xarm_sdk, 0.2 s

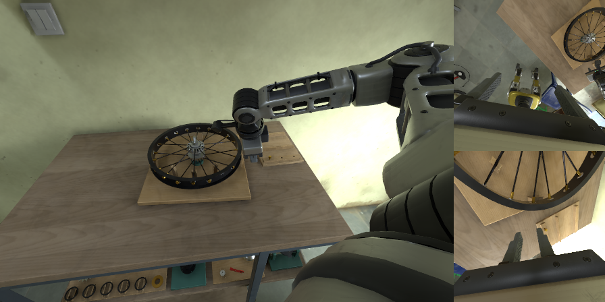R 417 -412 118, 16 -35 -92, 76 -56 34, 30. L 401 48 510, 0 0 -100, 0 -100 0, 110. Base. Head -39 39. Camera 106 -54 506, 60 -49 -63, -63 -77 0
right.set_servo_cartesian([417.1, -411.8, 117.6, 159.5, 10.4, 49.9])
right.set_gripper_position(232)
left.set_servo_cartesian([400.7, 48.2, 509.9, 180.0, 0.0, 0.1])
left.set_gripper_position(850)
base.move(0.0, 0.0, 0.0)
head.move(-39.3, 39.0)

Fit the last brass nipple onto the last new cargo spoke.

right.set_servo_cartesian([418.0, -440.8, 104.9, 161.1, 23.8, 68.4])
left.set_servo_cartesian([400.8, 48.3, 509.8, 180.0, 0.0, 0.1])
base.move(0.1, -0.1, 0.0)
head.move(-39.2, 39.0)
